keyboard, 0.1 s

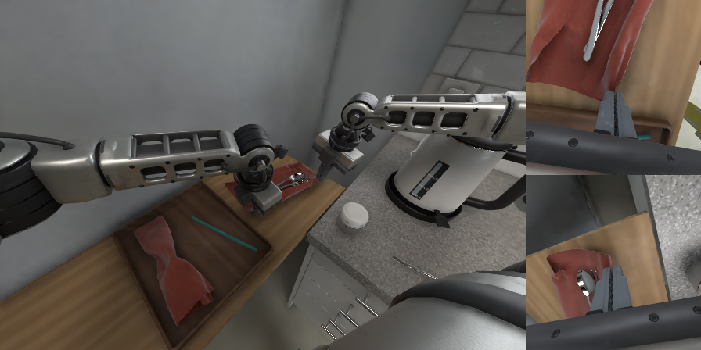R 170 397 394, -15 99 7, 60 15 -78, 2. L -12 399 287, 2 99 16, 61 11 -79, 2. Base. Head -22 45. Camera 444, 0 71 71, 100 0 0

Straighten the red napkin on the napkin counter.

R> d1 f4 s1 k1 l1 x1 L> d2 f3 s3 k1
